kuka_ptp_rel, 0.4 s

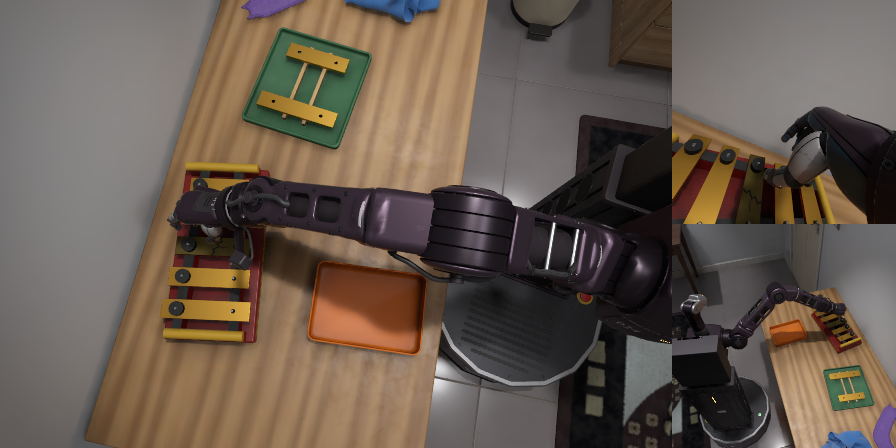R joints -23 141 -76 83 91 12 117, 244 -744 172, 28 -23 -93, 1 -97 25, 27, tips 12 12 104, 13 67 105, 6 36 62, -8 33 55, -18 33 50. Torso joints 481. Base. Camera 315 -458 892, -23 -10 -97, -37 93 -1

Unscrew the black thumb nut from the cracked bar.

PTP_REL {A1 12.00, A2 -7.48, A3 9.90, A4 -2.77, A5 -10.77, A6 -22.85, A7 10.38}
GRIP(26.8)
